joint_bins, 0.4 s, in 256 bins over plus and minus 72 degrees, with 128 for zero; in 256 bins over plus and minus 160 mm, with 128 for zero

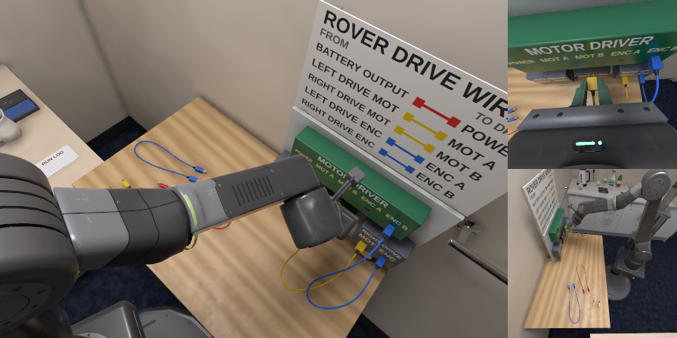R joints 85 30 83 20 30 -30, 87 -614 250, 22 -60 -77, -94 -34 0, 19. Torso joints 452. Camera -67 -296 843, 45 -30 -84, -47 -88 6

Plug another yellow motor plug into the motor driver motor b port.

128 129 126 128 128 128 0 128
